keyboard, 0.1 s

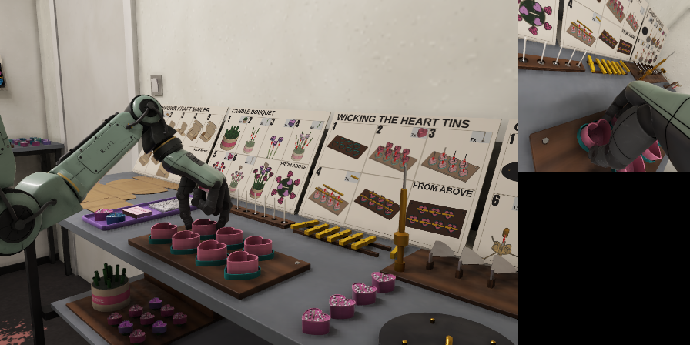R -116 286 928, 0 100 0, 99 0 -14, 30, tips 19 21 149, 19 88 150, 8 54 76, -13 51 67. Base. Camera 329, 0 19 98, 100 0 0

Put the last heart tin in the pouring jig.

> f1 x15
